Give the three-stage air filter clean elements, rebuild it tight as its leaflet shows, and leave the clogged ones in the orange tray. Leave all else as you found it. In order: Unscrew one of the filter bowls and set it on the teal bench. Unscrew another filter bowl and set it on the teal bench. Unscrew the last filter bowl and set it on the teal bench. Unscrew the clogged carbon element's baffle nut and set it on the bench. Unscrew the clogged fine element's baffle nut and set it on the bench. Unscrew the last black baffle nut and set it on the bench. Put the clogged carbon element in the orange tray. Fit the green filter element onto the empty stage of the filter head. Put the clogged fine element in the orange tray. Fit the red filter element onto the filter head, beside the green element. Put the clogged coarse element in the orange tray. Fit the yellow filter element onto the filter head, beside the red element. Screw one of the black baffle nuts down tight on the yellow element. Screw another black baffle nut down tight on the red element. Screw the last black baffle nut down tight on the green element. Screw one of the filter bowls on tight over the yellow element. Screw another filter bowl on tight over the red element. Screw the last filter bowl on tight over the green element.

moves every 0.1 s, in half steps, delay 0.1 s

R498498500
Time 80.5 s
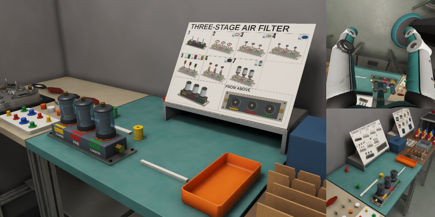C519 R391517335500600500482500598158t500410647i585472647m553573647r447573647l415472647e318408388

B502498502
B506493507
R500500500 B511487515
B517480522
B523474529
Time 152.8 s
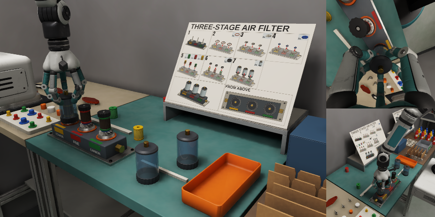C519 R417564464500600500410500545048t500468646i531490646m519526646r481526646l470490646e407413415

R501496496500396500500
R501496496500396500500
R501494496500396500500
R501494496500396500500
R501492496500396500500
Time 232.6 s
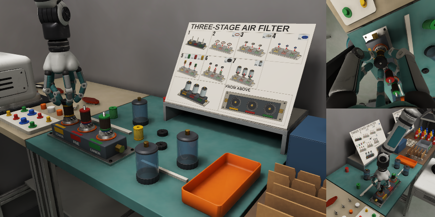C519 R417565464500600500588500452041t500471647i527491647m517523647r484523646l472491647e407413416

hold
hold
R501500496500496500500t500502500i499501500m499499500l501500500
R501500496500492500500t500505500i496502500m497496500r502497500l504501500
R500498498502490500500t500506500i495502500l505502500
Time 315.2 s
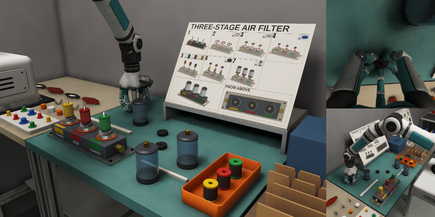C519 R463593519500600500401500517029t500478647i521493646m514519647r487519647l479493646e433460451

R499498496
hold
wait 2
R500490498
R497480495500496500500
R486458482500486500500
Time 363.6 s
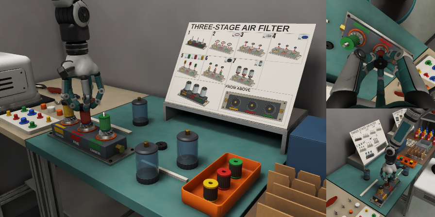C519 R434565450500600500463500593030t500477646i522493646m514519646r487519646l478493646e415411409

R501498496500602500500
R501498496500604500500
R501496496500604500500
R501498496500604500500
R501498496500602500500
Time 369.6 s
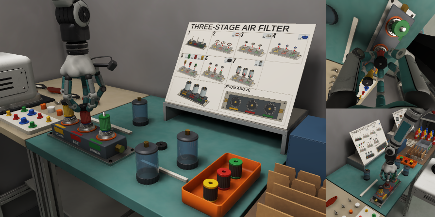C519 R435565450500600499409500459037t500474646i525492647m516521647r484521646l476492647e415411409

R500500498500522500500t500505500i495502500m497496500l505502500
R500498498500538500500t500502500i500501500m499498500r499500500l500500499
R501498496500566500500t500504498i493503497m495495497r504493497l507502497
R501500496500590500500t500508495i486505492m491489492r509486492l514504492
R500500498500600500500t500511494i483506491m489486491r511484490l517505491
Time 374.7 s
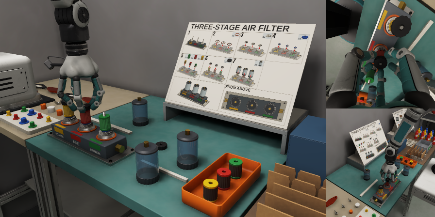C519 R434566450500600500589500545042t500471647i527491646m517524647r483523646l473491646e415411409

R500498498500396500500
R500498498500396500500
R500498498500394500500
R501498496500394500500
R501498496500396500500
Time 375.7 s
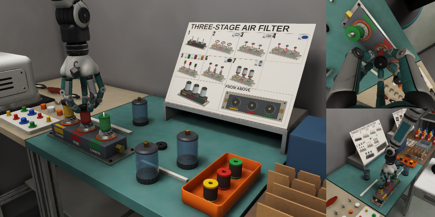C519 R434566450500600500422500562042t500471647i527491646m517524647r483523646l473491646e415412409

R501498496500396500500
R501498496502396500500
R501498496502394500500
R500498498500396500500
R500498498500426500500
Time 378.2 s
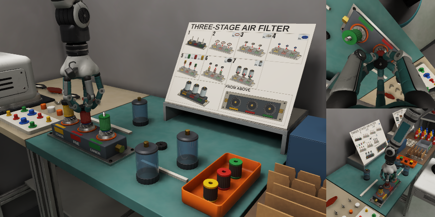C519 R434566450500600500445500584029t500477646i521493646m514518646r487518646l478493646e415412410

R503498497500602500500
R500498498500602500500
R500496498500604500500
R501498496500604500500
R501498496500602498500
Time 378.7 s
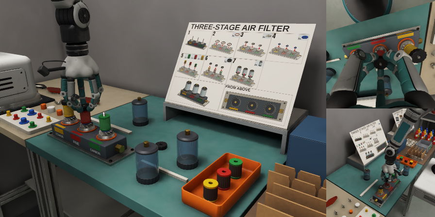C519 R434566450500600500539501592029t500477646i521493646m514518646r487518646l478493646e415412410

R501496496500602498500
R500498498500602500500
R500498498500602500500
R501496496500602500500
R500498498502604500500i484509491m486487491r509483491l517503492
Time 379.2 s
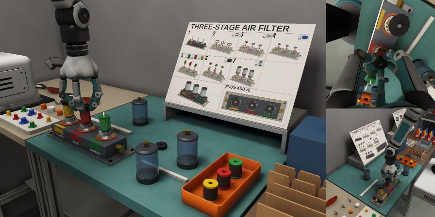C519 R434566450500600499598500521030t500477646i521492646m515517646r488519646l478494646e415412410

R502498499500604500500
R501498496500604500500i486514491m483491491r504480491l519497491
R501498496500604500500i487517491m481493491r502479491l521494491
R501498496500604500500i488516491m480494491r500477490l521493490
R501498496500604500500
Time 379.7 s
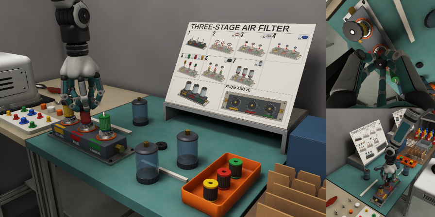C519 R434566450500600500573500431029t500477646i519489646m517514646r492521646l477498646e415412410

R501498496500606500500i489518491m479495491r499477490l520492491
R499498496500606500500
R497498497500586498500i489518491m479498492r497476490l523488490
R498498501500546498500i488511492m485497493r495478492
R498498500500500500500t501516492i488506493m489495494r494480493
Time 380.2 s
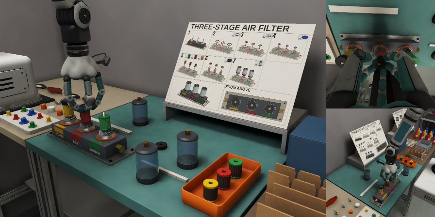C519 R435566449500600500491500400027t500474647i521498645m510517645r495519645l476501646e415412410

Ri485500494m498492497r498485494l520486492
Ri484499493m501492498r500487494
Ri484498493m503492498r501489494
hold
R500498498500500500500t500518491i483497492m503492498r502490495
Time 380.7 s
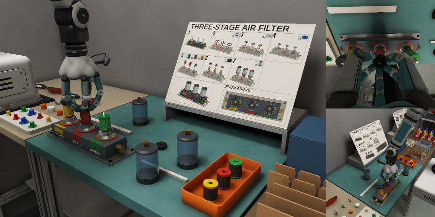C519 R434566448500600500491500400027t500473647i522501645m504518644r487513645l478499646e415412409

Ri482496492m504492498r503491496l520488491
hold
Rt500519491i481495492m504493499r503493497
hold
R500498498t500520491i480494492m505493499r503495497
Ri480493491r504495497
hold
Rt500521490i479492491m504494499r504496498l519490491
Rt500514494i486497494m502497499r502498498l513496494
R504500501500498500500t500503499i497499499m500499500r500499500l503498499
R503500503500496500500t500499500i501500500m499500500r499500500l500499500
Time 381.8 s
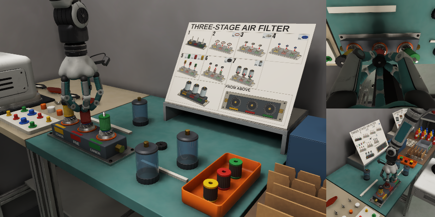C519 R434566448500600500491500400027t500472648i523498646m509516645r487513645l478498646e415411409

R503500503500494500500m500500499l500498500
Rt500499500i501498500m501500499r500500499l500498500
R502500500502498500500t500499500i501498500m502500500r500501500l500498500
Rt500496500i503498500m503502500r498503499l497497500
Rt500497500i503498500m503502500l497497499
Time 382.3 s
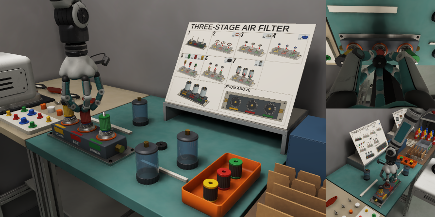C519 R434566448500600500495500400032t500470648i525498646m509519644r486515645l476499646e415411409

Rt500499500m503501500l498497499
R500494498r499501500l499499500
R500476498t500498499i505496500m505505501r496507501l495496501
R505460495500492500500t500495499i507494500m508509501r494511501l492494501
R518452492500472500500i507494501m508508502r495510502
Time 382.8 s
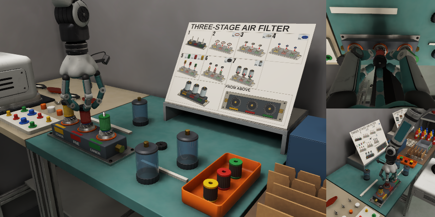C519 R435564449500600500495500400039t500467648i528496646m513521645r483519645l472495646e414410407

R537456490500450500500i505496500m506506501r497507501l495496500
R562472488500436500500
R580488484498430500500i501498500
R589500482498426500500
R593508481500426500500
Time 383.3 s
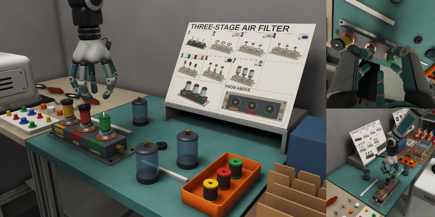C519 R447555447500600500541500409058t500463647i535489646m521530646r478529646l465489646e415408400

R595516480500426500500
R596524478500422498500
R595532480500420498500
R591546481500418498500
R584562483500416498500
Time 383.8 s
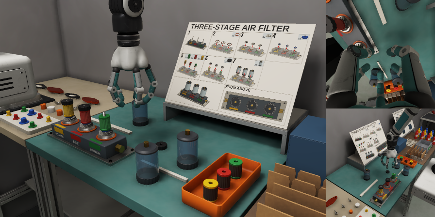C519 R473561442499600500591501459058t500463647i535488646m521530646r478530646l465489646e431414404

R567578485499412498500
R548590489500410498500
R527582492500418498500
R511562497500434498500
R502536499500458498500
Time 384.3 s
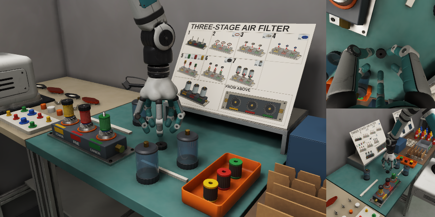C519 R490582439499600500593501537058t500463647i535488646m521530646r478530646l465489646e451430411

hold
hold
hold
hold
R498500500
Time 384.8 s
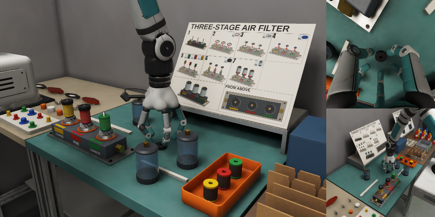C519 R491587439500600500584500554058t500463647i535488646m521530646r478530646l465489646e453433413

hold
R496498499
hold
hold
R500512498t500502499
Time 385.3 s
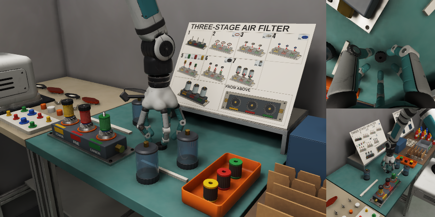C519 R490587440500600500584500554058t500463647i535488646m521530646r478530646l465489646e453433413

R499524498t500505499i496501500m498497500r502497500l503500500
R498526500t500508500i493502500m496494500r504494500l506501500
R498522500t500510500i490503500m494492500r506492500l509503500
R499514498t500511500i489504500m494491500r507491500l510503500
R499506498t500510500i489504500m493490500r507491500l511503500
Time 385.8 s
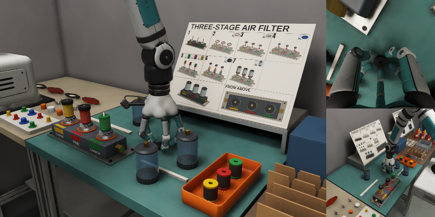C519 R490593440500600500584500554042t500472646i528491647m517524647r483524647l471491646e455437415

Rt500505500i495502500m497496500r503496500l506502500
Rt500499500m500499500r500500499l504502500
Rt500504498i495502497m497495497r504495497l503501498
Rt500509496i488504494m492489494r508489494l510503495
R500498498t500514493i482506490m489484490r512484490l516505491
R500492498t500514493i481506490m488483490r512483490l517506491
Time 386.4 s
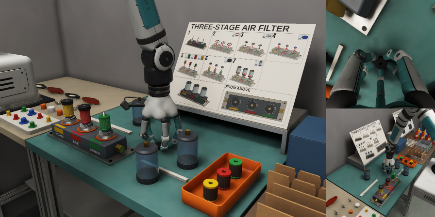C519 R490593440500600500584500554031t500478647i522493647m514519647r486519647l478493646e456438416

R499482498500494500500m489484490r512484490
R497468497500470500500
R496454499500444500500
R492440498500420500500r513485490
R488432497500404500500
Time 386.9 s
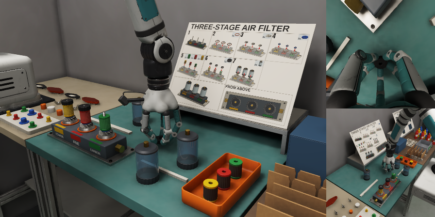C519 R490587440500600500570500571029t500478646i521493646m513519646r486518646l479493646e453433413

R480430497500396500500
R470430497500394500500
R458434496500390500500
R446440493500388500500
R436450493500386500500
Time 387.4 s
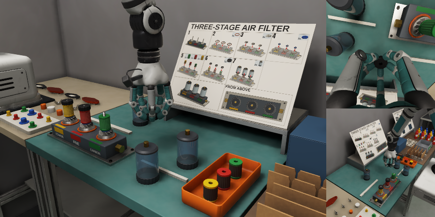C519 R483568439500600500480500598029t500478646i521493646m513519646r486519646l479493646e439419406

R428460491498386501500
R424470490498386501500
R424476492500386500500
R430484491500388500500
R438490491500388502500
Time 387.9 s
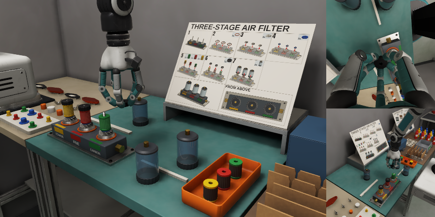C519 R463558437501600500404501528029t500478646i521493646m513519646r486519646l479493646e423410399

R452500493500400502500
R468510494500420502500
R484516496500450502500
R495516497502480500500
R499512498
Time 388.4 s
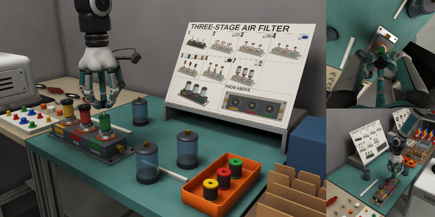C519 R452559436500600499414500449029t500478646i521493646m513519646r486519646l479493646e418408398

hold
hold
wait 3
R501498496
hold
hold
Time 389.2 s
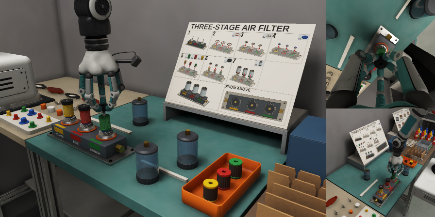C519 R452561435500600500415500448029t500478646i521493646m513519646r486519646l479493646e419409399

R500502498
R500506498
R500508498
R500508498
R500506498i482505491m490484491r513485491l516507491
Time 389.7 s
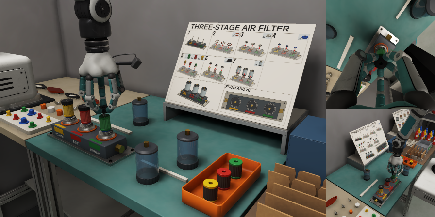C519 R452562435500600500415500448029t500478646i521493646m513519646r486519646l479493646e420409400

R500504498
R500502498
hold
hold
R500502498500502500500
R500506498500506500500
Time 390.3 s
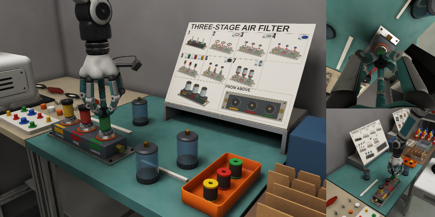C519 R452563435500600500415500448029t500479646i521493647m514519647r487519647l479493646e421410401

R500506498500520500500
R500504498500536500500i482506490m489484490r512484490l516505491
R500502498500564500500
R501502496500592500500
R501502496500604500500
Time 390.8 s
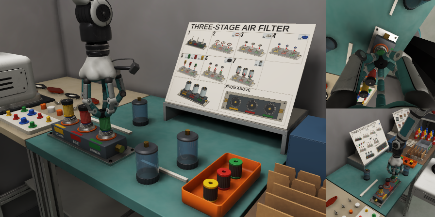C519 R452565435500600500403500475029t500479646i521493647m514519647r487519647l479494646e422410402

R500502498500604500500
R500502498500604498500
R499502498500606498500
R499502498502606500500
R500502498502606500500
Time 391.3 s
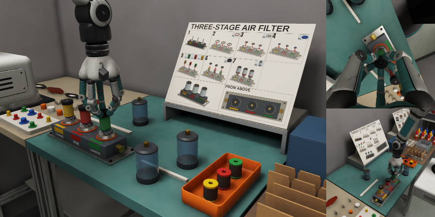C519 R452565435500600500426500567029t500478646i521493647m514518647r487519647l479493646e422410402

R500502498500604500500
R500502498500604500500i482507490m488485490r511484490l516504492
R500502498500606500500
R500502498500606500500
R500502498500604500500
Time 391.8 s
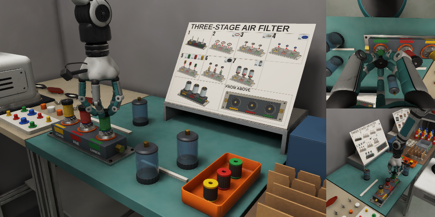C519 R452565435500600500515500599029t500478646i521493647m514519647r487519647l479493646e422410402

R500502498500604500500
R500502498500606500500
R500502500500606500500
R500502498502604500500
R500502498502604500500
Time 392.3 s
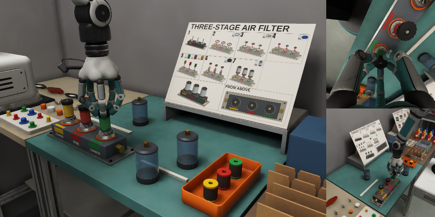C519 R451565435500600500591500542029t500478646i521493647m513519646r486518647l479493646e422410402

R500502498500606500500
R500502498500606500500
R500502498500604500500
R500502498500604500500
R500502498500606500500
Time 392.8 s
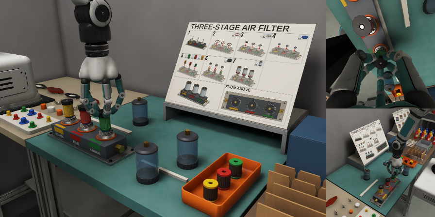C519 R452565435500600500585500448029t500478646i521493647m513519646r486518647l479492646e422410402

R500502498500606500500
R500502498500606500500
R500502498500604500500
R500502498502604500500i482506490l516506491
R500502498500598498500
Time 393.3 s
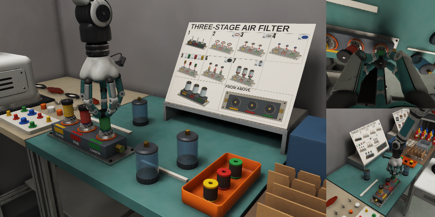C519 R452565435500600500503500400029t500479646i521493647m513519646r486518647l479493646e422411402

R500502498500562500500
R500502498500522500500
hold
hold
R500498498
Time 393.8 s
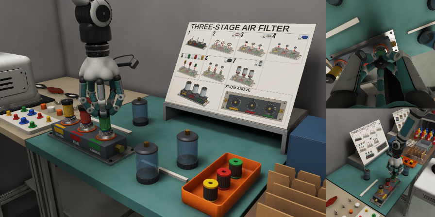C519 R452565435500600500457500410029t500479646i521493646m513519646r486519647l479493646e422411402

hold
R500500498
hold
Rt500511495i484505492m491486492r511487492l514505493
R500500498500498500500t500505498i493502497m496494497r505494497l506502497
R500502498500496500500t500499500i501500500m500501500r500500501l499500500
R500504498500496500500r500501500
R500502498502496500500t500499500m501500500r500501500
R500502498502494500500i501500500m501500500r500500499l499500500
